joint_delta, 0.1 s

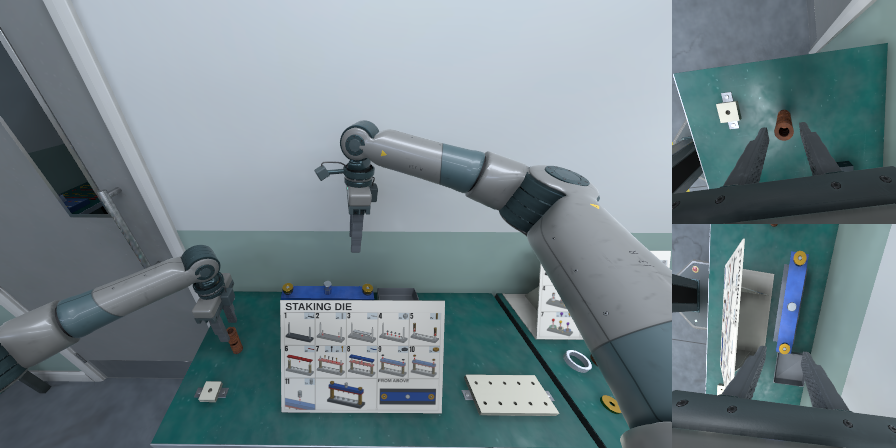R joints 96 19 -82 86 -85 100 -22, 644 -55 1176, 0 0 -100, 100 -1 0, 56. L joints 57 52 -67 108 70 -92 -39, 556 316 916, 0 0 -100, 100 0 0, 49. Torso joints 809. Base. Camera 146 1 1554, 84 -1 -55, -1 -100 0

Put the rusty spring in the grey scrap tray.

L484497494490485518495495 B500500500
